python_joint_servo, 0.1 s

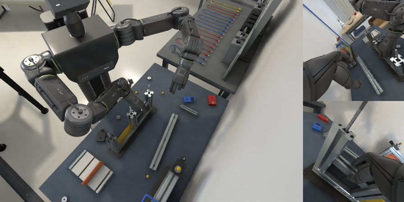R joints 89 -3 -117 121 34 -81 117, 333 119 132, 5 5 -100, 92 38 6, 20, tips 13 29 105, 20 61 108, 2 61 108, -8 34 56, -18 33 50. L joints 105 81 -91 118 113 -67 -24, 426 267 343, 0 0 -100, -49 87 0, 46, tips 13 -9 105, 20 -69 105, 6 -69 105, -9 -34 55, -18 -33 50. Torso joints 721. Base. Camera 717 -99 965, -40 31 -86, 58 81 2
right.servo_j([1.550, -0.052, -2.048, 2.104, 0.597, -1.413, 2.038])
right.gripper.move(0.020)
right.move_thumb(0.013, 0.029, 0.105)
right.move_index(0.020, 0.061, 0.108)
right.move_middle(0.002, 0.061, 0.108)
right.move_ring(-0.008, 0.034, 0.056)
right.move_little(-0.018, 0.033, 0.050)
left.servo_j([1.828, 1.416, -1.583, 2.068, 1.973, -1.163, -0.423])
left.gripper.move(0.046)
left.move_thumb(0.013, -0.009, 0.105)
left.move_index(0.020, -0.069, 0.105)
left.move_middle(0.006, -0.069, 0.105)
left.move_ring(-0.009, -0.034, 0.055)
left.move_little(-0.018, -0.033, 0.050)
torso.move(0.721)
base.move(0.000, 0.000, 0.000)

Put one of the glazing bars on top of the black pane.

right.gripper.move(0.022)
right.move_thumb(0.013, 0.027, 0.105)
right.move_index(0.020, 0.064, 0.108)
right.move_middle(0.002, 0.063, 0.108)
right.move_ring(-0.009, 0.034, 0.055)
right.move_little(-0.018, 0.033, 0.049)
left.gripper.move(0.039)
left.move_thumb(0.013, -0.013, 0.105)
left.move_index(0.020, -0.064, 0.105)
left.move_middle(0.006, -0.064, 0.105)
